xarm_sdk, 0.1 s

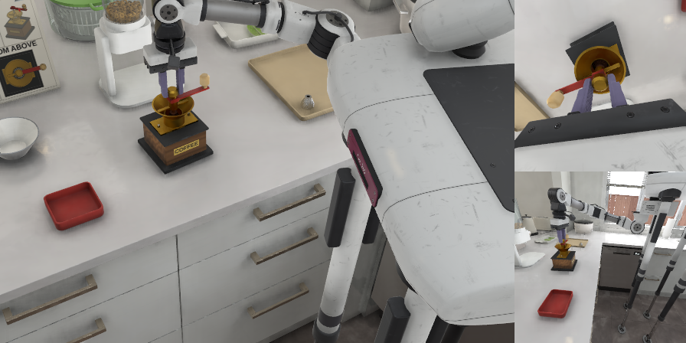R 624 435 186, 0 0 -100, -25 97 0, 27. Camera -622 502 1116, 71 -16 -69, -18 -98 5
arm.set_servo_cartesian([624.3, 434.7, 185.9, -180.0, 0.2, -165.7])
arm.set_gripper_position(206)

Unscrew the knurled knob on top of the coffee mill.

arm.set_servo_cartesian([621.5, 432.5, 186.9, -180.0, 0.2, -136.7])
arm.set_gripper_position(130)
